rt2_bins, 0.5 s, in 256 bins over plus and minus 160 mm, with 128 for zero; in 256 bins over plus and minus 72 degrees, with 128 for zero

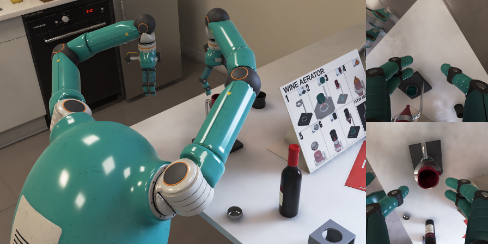R 552 73 247, 0 0 -100, 95 -30 0, 61, tips 0 -39 145, 12 38 146, -12 38 146. L 454 301 211, 0 0 -100, 77 64 0, 46, tips 0 32 145, 12 -31 147, -12 -31 147. Base. Camera -456 -811 979, 58 61 -54, 70 -71 -6

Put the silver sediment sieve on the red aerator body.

0 128 128 128 128 128 128 132 128 128 128 128 128 128 128 128 128 128 128 128 128 128 128 163 128 128 128 128 128 128 128 128 128 119 187 112
